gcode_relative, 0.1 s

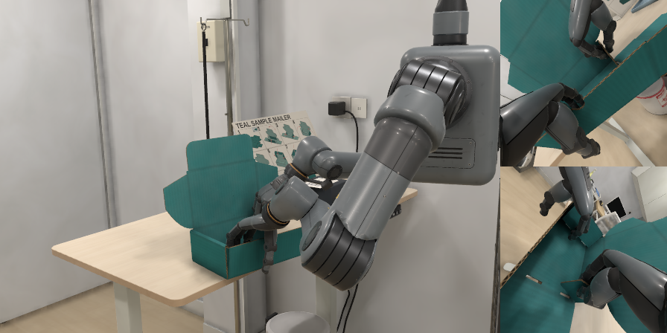R 477 -148 941, 23 -23 -95, 70 71 0, 0, tips 16 39 122, 24 52 124, 6 52 124, -13 53 120. L 463 17 911, 21 3 -98, -85 50 -16, 73, tips 17 -2 124, 28 -91 125, 6 -92 125, -17 -95 121. Base. Camera 14 1154 1392, 36 -91 -21, -93 -36 -3

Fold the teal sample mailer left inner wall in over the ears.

T2 G91 G1 X0.0 Y0.0 Z0.0 A0.0 B0.0 C0.0 S73.1
T2 M100 (ring) 0.0 1.5 -0.1
